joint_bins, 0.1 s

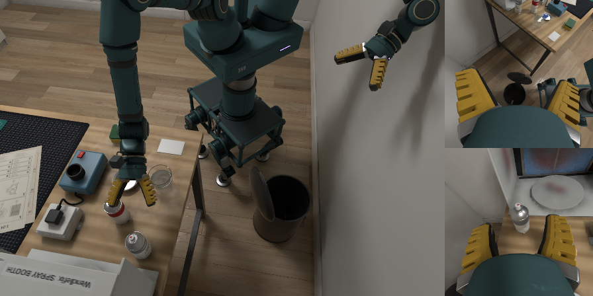R joints 55 37 -8 108 149 44 5, 430 -672 906, 73 -49 -47, -56 -83 0, 69. L joints -17 35 -9 102 48 53 59, 534 -38 1089, -7 -78 -62, -99 13 -5, 87. Torso joints 129. Camera 805 -652 1585, -46 33 -82, 58 81 0

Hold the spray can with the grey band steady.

128 130 128 126 129 128 128 181 128 128 128 128 128 128 128 254 128
